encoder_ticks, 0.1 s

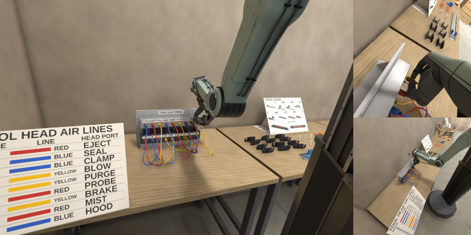R joints 56 20 79 -16 -93 84, 368 -485 142, 32 15 -93, -71 -61 -35, 0, tips 22 42 129, 25 68 131, 8 54 76, -13 51 67. Torso joints 831. Base. Camera 103 386 491, 41 -85 -32, -89 -45 6
2687,2279,2950,1864,989,3005,0,22,42,129,25,68,131,8,54,76,-13,51,67,831,0,0,2048

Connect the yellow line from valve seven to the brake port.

2684,2286,2938,1864,993,3006,0,25,61,120,29,49,118,8,54,77,-13,51,68,831,0,0,2048
